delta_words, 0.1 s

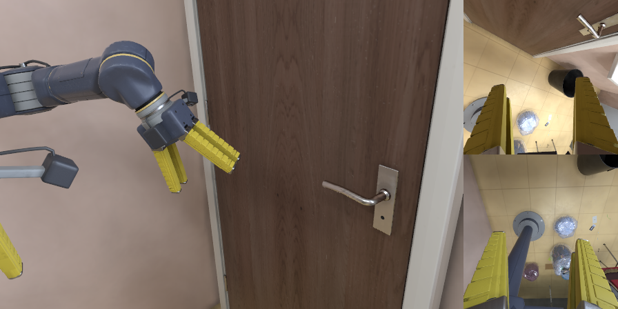R -243 252 230, 0 100 0, 44 0 -90, 110. L -70 293 591, 48 88 1, 82 -44 -37, 110. Camera 1386, -3 39 92, 100 8 0

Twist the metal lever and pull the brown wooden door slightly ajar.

R right 0 L right 44 down 6 away 6 tipnear 1 ccw 7 tipright 6 open 1
